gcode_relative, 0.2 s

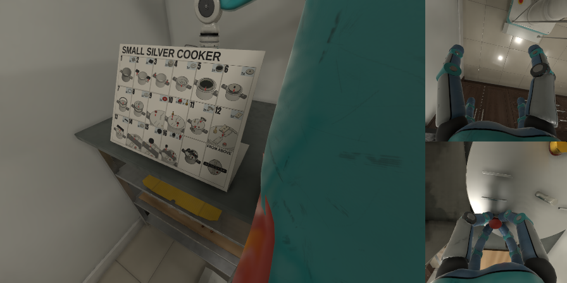R 387 -518 130, 0 0 -100, -60 -80 0, 18, tips 0 -16 123, 14 0 123, 0 15 122, -17 0 123. L 301 298 155, 0 0 -100, -50 -87 0, 126, tips 0 73 123, 73 0 123, 0 -73 123, -73 0 123. Base. Head -60 38. Camera 119 -75 295, 39 -68 -62, -87 -50 0

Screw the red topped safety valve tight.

T1 G91 G1 X0.0 Y0.1 Z0.0 A0.0 B0.0 C-1.5 S3.3
